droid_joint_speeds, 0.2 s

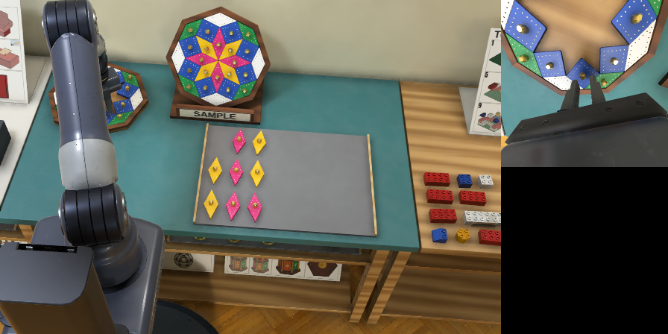R joints -14 61 72 0 47 -21, 576 128 52, 0 0 -100, 57 -82 0, 22. Torso joints 530. Base. Camera -560 -291 1296, 61 0 -79, 5 -100 4

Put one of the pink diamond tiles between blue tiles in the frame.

[0.19, -0.27, 0.33, -0.01, -0.06, 0.08, 0.76, 0.000, 0.000, 0.000, 0.00]
